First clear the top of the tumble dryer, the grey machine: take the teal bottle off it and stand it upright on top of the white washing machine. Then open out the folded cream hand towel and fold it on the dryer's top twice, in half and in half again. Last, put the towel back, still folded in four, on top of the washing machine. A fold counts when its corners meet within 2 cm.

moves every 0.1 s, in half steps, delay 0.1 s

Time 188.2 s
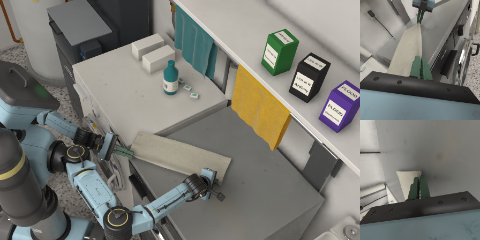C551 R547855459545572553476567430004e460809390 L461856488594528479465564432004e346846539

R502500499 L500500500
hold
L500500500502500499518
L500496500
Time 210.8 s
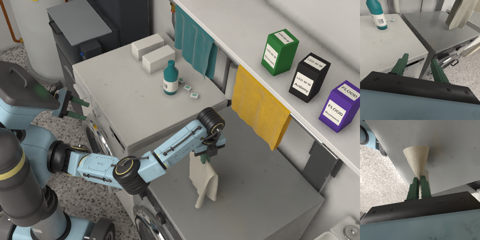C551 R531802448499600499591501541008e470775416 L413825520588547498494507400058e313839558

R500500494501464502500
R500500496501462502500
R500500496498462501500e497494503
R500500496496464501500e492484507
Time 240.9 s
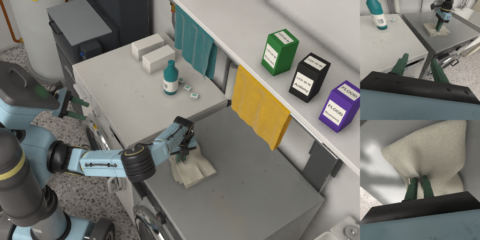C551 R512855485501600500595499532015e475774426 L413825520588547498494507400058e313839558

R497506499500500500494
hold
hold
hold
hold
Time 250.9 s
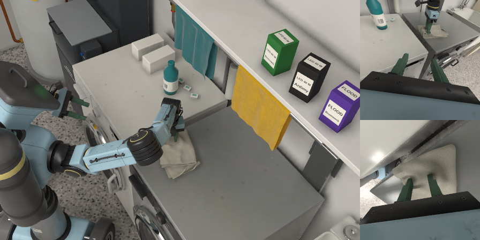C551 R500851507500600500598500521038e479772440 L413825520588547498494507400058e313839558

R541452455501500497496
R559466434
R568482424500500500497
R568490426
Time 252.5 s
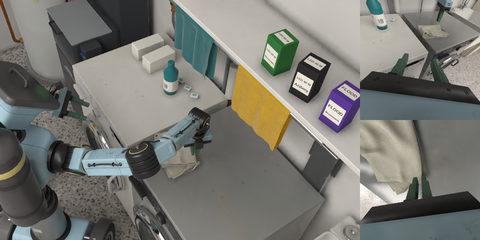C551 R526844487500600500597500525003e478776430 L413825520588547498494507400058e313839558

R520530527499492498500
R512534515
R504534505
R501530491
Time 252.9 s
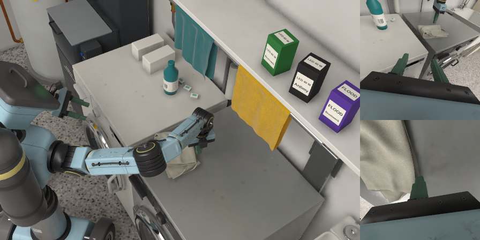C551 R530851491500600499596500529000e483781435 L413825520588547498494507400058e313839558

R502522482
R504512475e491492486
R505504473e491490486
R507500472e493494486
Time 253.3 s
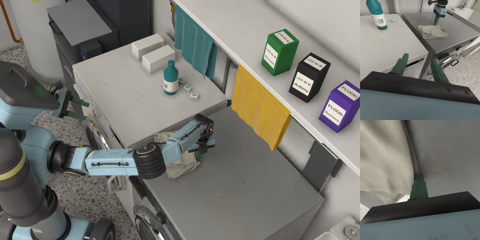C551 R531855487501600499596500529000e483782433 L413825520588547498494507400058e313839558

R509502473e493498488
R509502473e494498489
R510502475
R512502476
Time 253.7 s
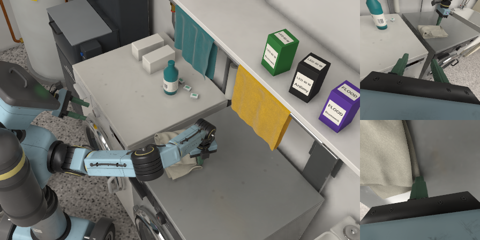C551 R532855482500600499596500529000e482781431 L413825520588547498494507400058e313839558

R512504476
R514502474
R514498474
R512496474
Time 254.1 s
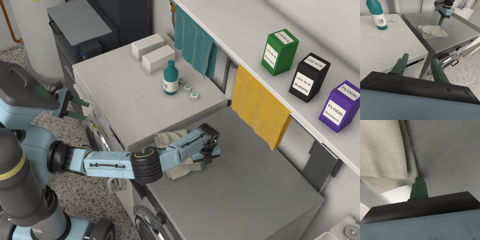C551 R535856476500600499596500529000e481781429 L413825520588547498494507400058e313839558

R510488475
R504472482
R498456488
R493454494
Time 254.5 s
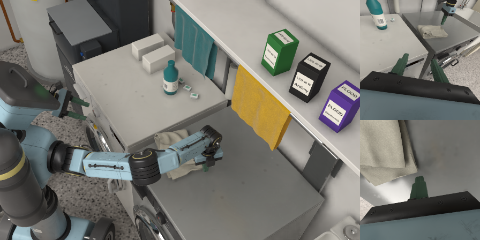C551 R537851471500600499596500529000e480781427 L413825520588547498494507400058e313839558

R494462496
R497480497e492486501
hold
hold
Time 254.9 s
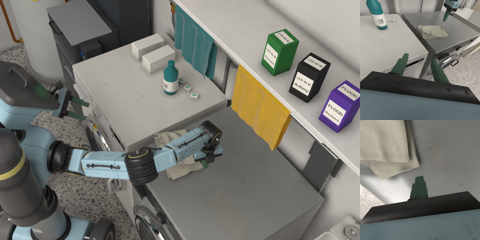C551 R536845470500600499596500529000e477777426 L413825520588547498494507400058e313839558

hold
R486504497
R467506493500498500500
R448510487
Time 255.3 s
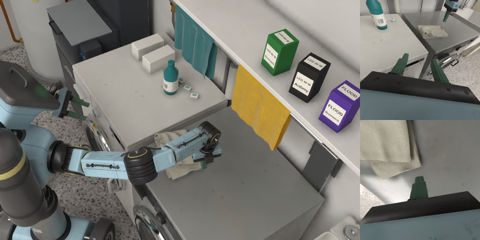C551 R534846470500600499596500529000e477777425 L413825520588547498494507400058e313839558

R434514484503498501500
R427516482503498501500
R425518481501496502500
R428518484e466496461
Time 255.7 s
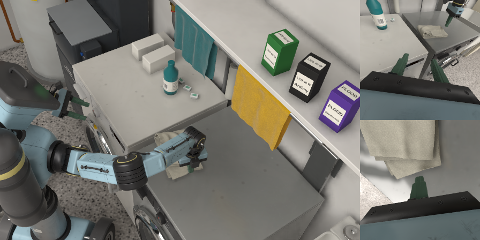C551 R521848467500600500595500531000e469773417 L413825520588547498494507400058e313839558

R438518487501498502500e474516454
R455524489e489528459
R474528493e498522477
R489528498e504512494
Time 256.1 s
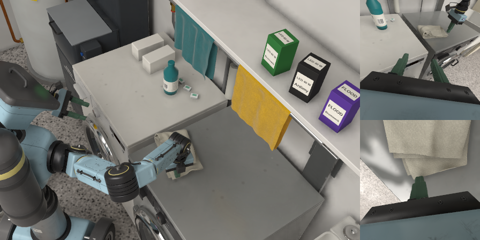C551 R508853464500600501595500532000e464775408 L413825520588547498494507400058e313839558

R496522500
R500512500
hold
hold
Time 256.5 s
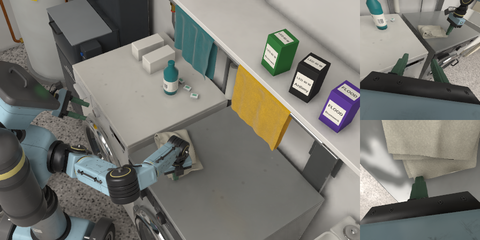C551 R507857464500600500595500532000e464777408 L413825520588547498494507400058e313839558

hold
R500502500
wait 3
R497502499
R493502498
R493502498
R493502498
R493502498
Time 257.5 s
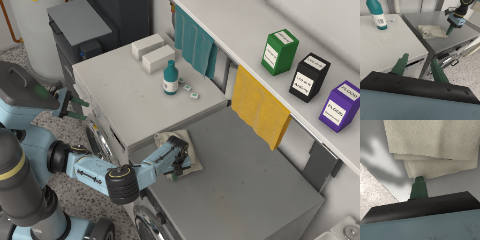C551 R506857464500600500595500532000e464776407 L413825520588547498494507400058e313839558

R493502498
R493504498
R493502498
hold
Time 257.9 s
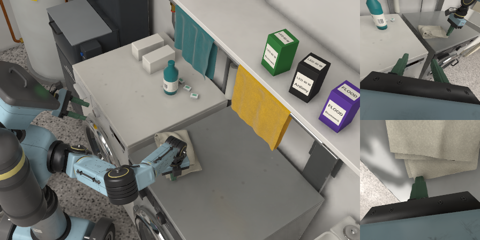C551 R504857463500600501595500532000e463776407 L413825520588547498494507400058e313839558

hold
hold
R500494496
R500490489497500499500
R501500491
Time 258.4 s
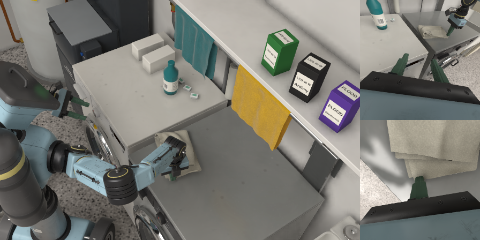C551 R504857463500600500595500532000e462776406 L413825520588547498494507400058e313839558

R500512496
R502512499
hold
hold
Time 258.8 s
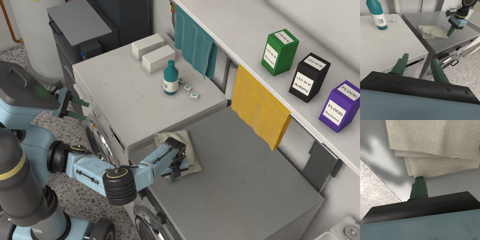C551 R504858462500600499595500532000e462776406 L413825520588547498494507400058e313839558

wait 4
R499504498
R497504499
R494502500
R493502498
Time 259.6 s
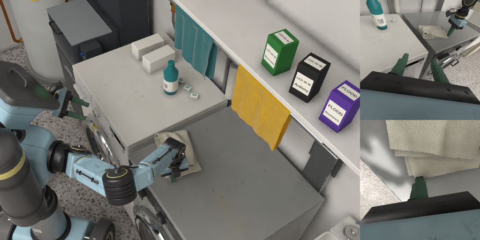C551 R504858462500600500595500532000e462776406 L413825520588547498494507400058e313839558

R493502498
R493502498
R494504500
R494504500
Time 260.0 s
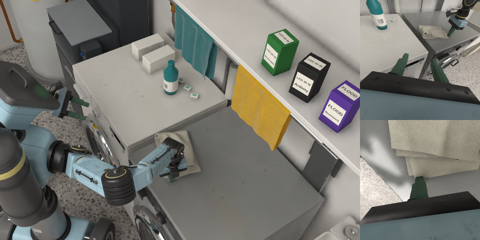C551 R503858461500600500595500532000e461775406 L413825520588547498494507400058e313839558

R494502500
R496502500
hold
hold
R499484503501502502500e498510490
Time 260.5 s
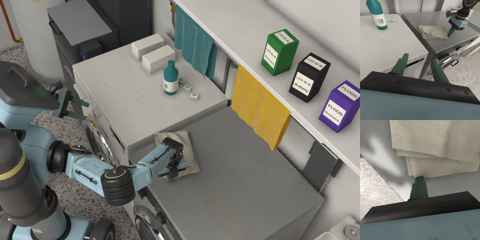C551 R502858462500600500595500532000e461775405 L413825520588547498494507400058e313839558

R499470503501506502500e497520482
R500476504500516500500e502524482
R498488505500526500510e507522489
R498494507500532500507e505510496
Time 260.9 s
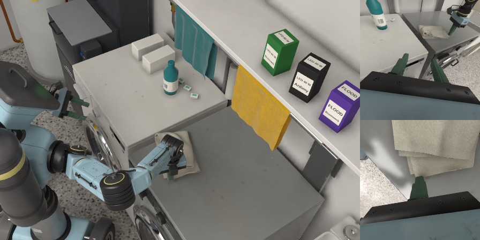C551 R501853462500600500596500527000e461779403 L413825520588547498494507400058e313839558

R498496505500534500508e504506499
R498496505500534500500
R500496506500536500503
R500496506501536502500e504504500
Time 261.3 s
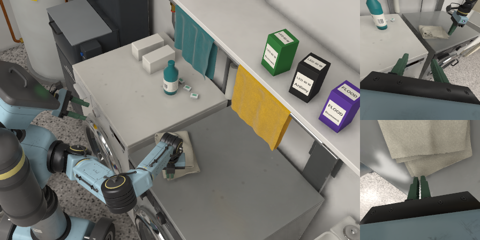C551 R501852463500600500600500502006e461780402 L413825520588547498494507400058e313839558

R498496505500536500500e506518493
R498496505500536500500
R498496505500536500503
R500496506500534500500
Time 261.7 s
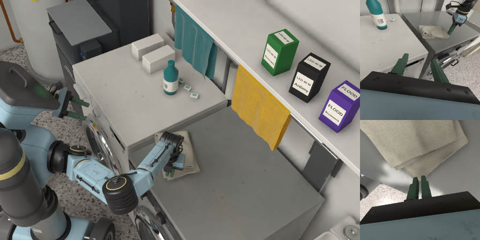C551 R501852464500600500597500475008e462781402 L413825520588547498494507400058e313839558

R500496504500534500500e503502503
R498496505500536500500
R498496505500536500504
R498496507500534500500e504506500
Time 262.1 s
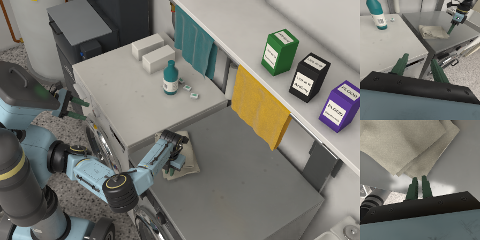C551 R500851466500600500587500450011e462780403 L413825520588547498494507400058e313839558

R498496507500534500500e509518495
R500498504500536500500
R500496504500536500503
R498496505500536500500
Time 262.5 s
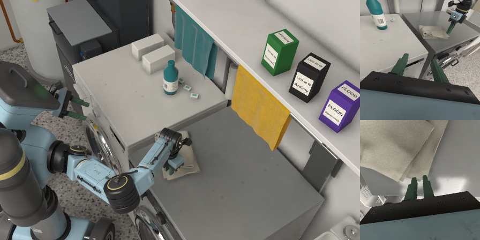C551 R500850467500600500570500429015e463781403 L413825520588547498494507400058e313839558

R498496507500534500500
R498496507501532502500e506508500
R500496504501528502503e508520493
R499498503500522500500
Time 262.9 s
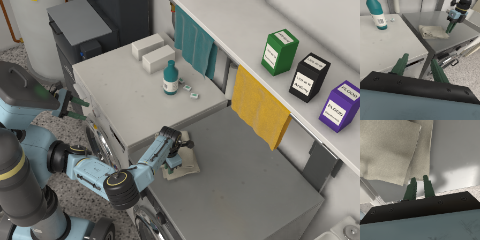C551 R500849468500600500549500413018e464780404 L413825520588547498494507400058e313839558

R499498503500514500500
R499498503500506500500
R500500500500502500500
hold
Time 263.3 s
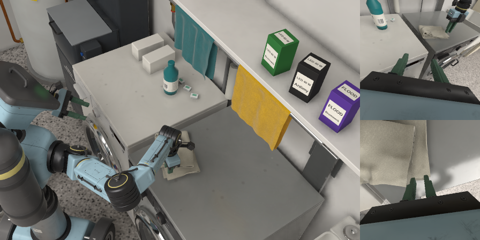C551 R500848469500600500539500408021e464781404 L413825520588547498494507400058e313839558

R500500500
R500502500
R500514500
R500528500
R503532501
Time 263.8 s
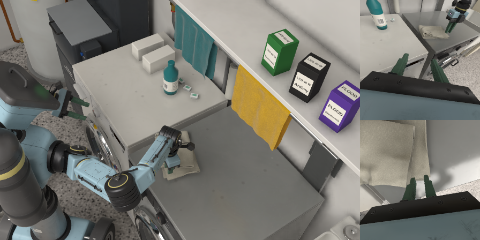C551 R499850469500600500539500408021e464781404 L413825520588547498494507400058e313839558

R501530502
R496522508
R495512515
R494504519
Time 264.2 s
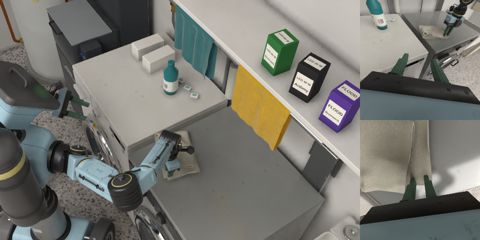C551 R499856470500600500539500408021e466782405 L413825520588547498494507400058e313839558

R493502522
R493502522
R494500519
R496500512
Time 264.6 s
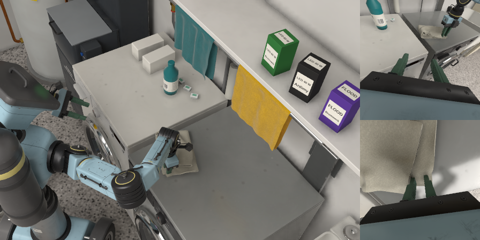C551 R498856474500600500539500408021e469783408 L413825520588547498494507400058e313839558

hold
hold
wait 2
R500502500
R505502492500498500500
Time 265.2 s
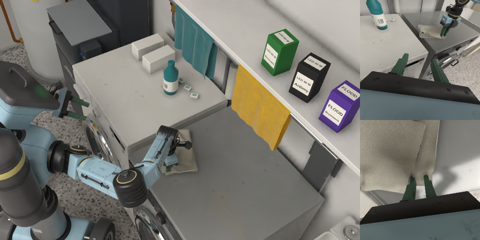C551 R498856475500600500539500408021e470783409 L413825520588547498494507400058e313839558

R516504479500492500500
R526504467500486500500
R532504458500482500500
R534502453499482498500
